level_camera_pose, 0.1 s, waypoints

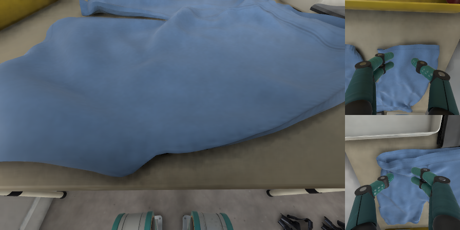R 207 -20 412, 0 100 0, 1 0 -100, 37, tips 0 -27 145, 12 26 146, -12 26 147. L -194 -16 408, 0 100 0, 0 0 100, 36, tips 0 27 145, 12 -26 146, -12 -26 146. Base. Head 0 54. Camera 89, 0 81 58, 100 0 0
R552495353500600500501500400037t500500500i500500500m500500500 L452496352500600500500500600036t500500500i500500500m500500500 B500500500 E500500

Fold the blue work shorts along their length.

R552496353500600500501500400037 L452496352500600500499500600037t500501500i500500501 B499500500 E500498
